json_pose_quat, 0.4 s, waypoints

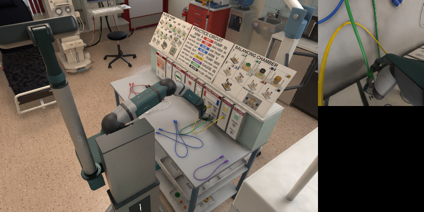R 65 -724 912, -52 -65 -55, 74 -1 -68, 4, tips 18 32 107, 22 58 110, 7 46 63. Base. Camera -675 202 1978, 65 -41 -64, -54 -84 0
{"arm": {"position": [0.065, -0.724, 0.912], "rotation": [0.011, -0.532, -0.703, 0.472], "gripper": 0.004, "thumb": [0.018, 0.032, 0.107], "index": [0.022, 0.058, 0.110], "middle": [0.007, 0.046, 0.063]}, "base": [0.000, 0.000, 0.000]}

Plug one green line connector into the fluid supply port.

{"arm": {"position": [0.063, -0.713, 0.918], "rotation": [0.001, -0.546, -0.688, 0.479], "gripper": 0.000, "thumb": [0.019, 0.042, 0.102], "index": [0.021, 0.046, 0.103], "middle": [0.007, 0.045, 0.063]}}
